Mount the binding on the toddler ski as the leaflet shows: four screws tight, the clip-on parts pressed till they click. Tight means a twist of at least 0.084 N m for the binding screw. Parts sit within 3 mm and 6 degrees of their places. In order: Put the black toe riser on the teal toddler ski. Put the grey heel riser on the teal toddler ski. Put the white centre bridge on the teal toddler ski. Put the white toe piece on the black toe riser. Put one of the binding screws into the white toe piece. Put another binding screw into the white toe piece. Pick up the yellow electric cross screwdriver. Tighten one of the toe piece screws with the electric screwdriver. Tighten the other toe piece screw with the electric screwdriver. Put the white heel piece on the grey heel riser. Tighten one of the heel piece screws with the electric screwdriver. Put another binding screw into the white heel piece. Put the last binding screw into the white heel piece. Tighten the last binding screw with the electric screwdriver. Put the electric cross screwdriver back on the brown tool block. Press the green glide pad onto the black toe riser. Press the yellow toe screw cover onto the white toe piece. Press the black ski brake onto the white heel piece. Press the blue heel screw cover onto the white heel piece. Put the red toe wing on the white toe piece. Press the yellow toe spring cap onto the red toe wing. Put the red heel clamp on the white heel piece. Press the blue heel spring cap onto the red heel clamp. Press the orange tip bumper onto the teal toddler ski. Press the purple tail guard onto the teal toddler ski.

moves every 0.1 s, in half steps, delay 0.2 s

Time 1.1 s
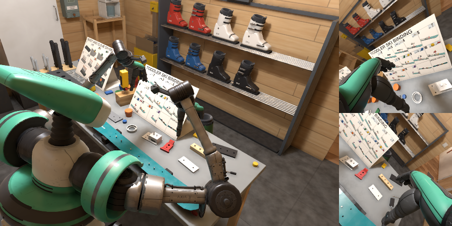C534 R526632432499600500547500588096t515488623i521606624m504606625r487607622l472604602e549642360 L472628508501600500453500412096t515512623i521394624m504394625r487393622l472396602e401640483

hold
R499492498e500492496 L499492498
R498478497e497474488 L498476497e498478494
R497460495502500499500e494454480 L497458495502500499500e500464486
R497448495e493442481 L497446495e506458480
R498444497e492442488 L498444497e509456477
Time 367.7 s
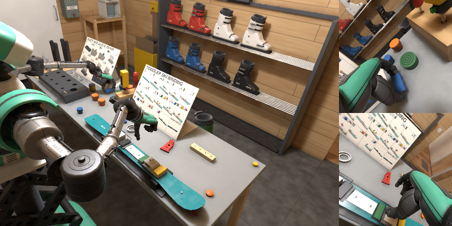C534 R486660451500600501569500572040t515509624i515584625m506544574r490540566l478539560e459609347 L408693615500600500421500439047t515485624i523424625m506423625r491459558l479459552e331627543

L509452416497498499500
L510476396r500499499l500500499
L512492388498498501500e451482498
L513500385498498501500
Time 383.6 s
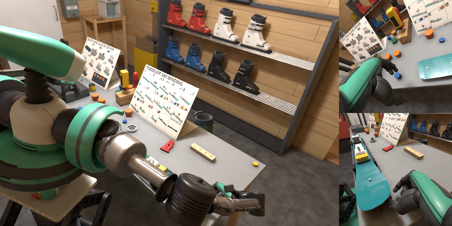C534 R548696394436577501502500600010t515529624i515564625m506544574r490540566l479539559e522614336 L381660520500600500462500408063t515492625i524415625m506414626r490460566l478461560e297610458

R493508500
R491508501
R491508501
R493508500
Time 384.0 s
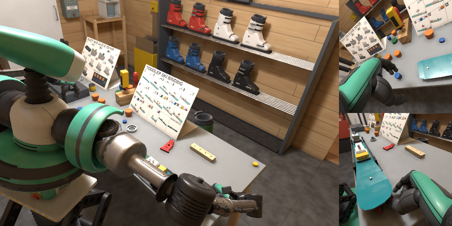C534 R547698394436577501502500600010t515529624i515564625m506544574r490540566l479539559e522614336 L381660520500600500462500408063t515492625i524415625m506414626r490460566l478461560e297610458

R494506499
R494506499
R494506502
R496504500
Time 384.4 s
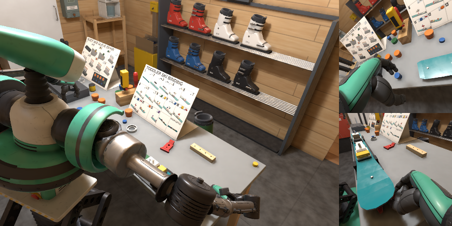C534 R545699394436577501502500600010t515529624i515564625m506544574r490540566l479539559e521614336 L381660520500600500462500408063t515492625i524415625m506414626r490460566l478461560e297610458

hold
hold
R500500500
Rt500502500i500499500
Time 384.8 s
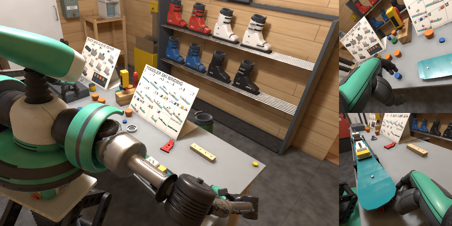C534 R544700394436577501502500600010t515529624i515564625m506544574r490540566l479539559e521614336 L381660520500600500462500408063t515492625i524415625m506414626r490460566l478461560e297610458

Rt500505500i500497500
hold
Rt500504500i501497500
Rt499504500i500497500
Ri500497500
Rt499504500i500496500
Rt500502499i500498499
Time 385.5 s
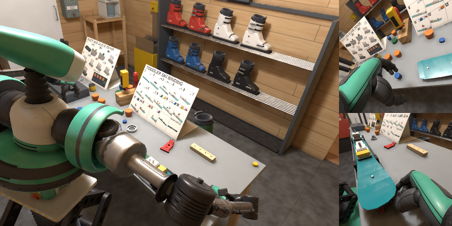C534 R544700394436577501502500600002t516535624i516560625m506543574r490540566l479539559e521614336 L381660520500600500462500408063t515492625i524415625m506414626r490460566l478461560e297610458

Rt500509497i501492497m500500498r500500498l500501499
Rt501512496i502490496m500500497r500500497l501500497
Rt500507498i501495498m500500497l501500497
Ri501494498m500500497r500500497l501501497
Rm500500497r500500497l501500498
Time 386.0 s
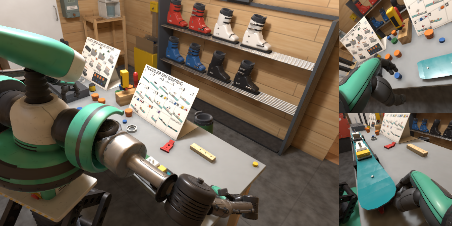C534 R544700394436577501502500600000t515536624i516559625m506544573r490540564l479539558e521614336 L381660520500600500462500408063t515492625i524415625m506414626r490460566l478461560e297610458

Rm500500497l500500498
Rm500500497r500500497l500500498
R503498501
R509498504502500499500m500500497r500501498l500501498
R514496508501500497500
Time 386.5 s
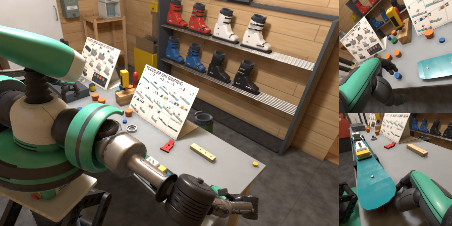C534 R544700394436577501502500600000t515536624i516559625m506544568r490540560l479540554e521614336 L381660520500600500462500408063t515492625i524415625m506414626r490460566l478461560e297610458

R516494511500500493500
R514492515499500491500t501506498m500501498r500501499l500501499
R508490516501500490500
R502492518500500488500
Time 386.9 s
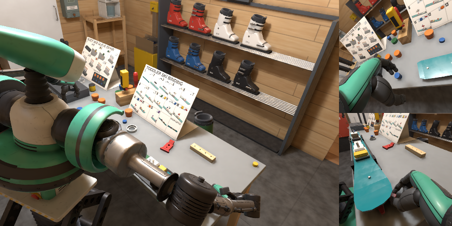C534 R547700396438578501502500600000t515536624i516559625m506544565r490541558l479541552e522614337 L381660520500600500462500408063t515492625i524415625m506414626r490460566l478461560e297610458

R500490519500500488500r499501499
R498490523500500488500
R497490528500500488500
R494490532501500490500
